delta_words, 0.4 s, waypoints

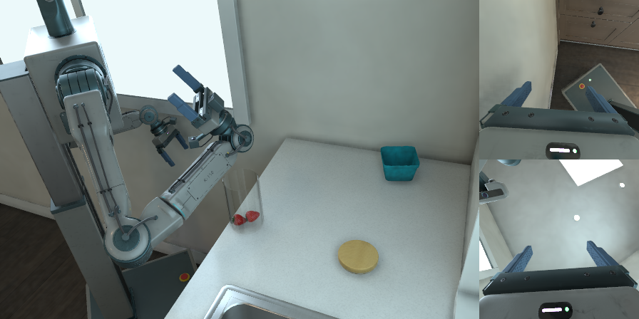R -192 405 898, -55 -83 -11, 1 12 -99, 110. L -376 986 1487, 41 90 -13, -38 5 -92, 110. Camera 1798, -7 57 82, 99 12 0

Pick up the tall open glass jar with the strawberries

R right 3 down 10 near 4 tipaway 7 ccw 50 tipleft 7 L right 0 tipaway 0
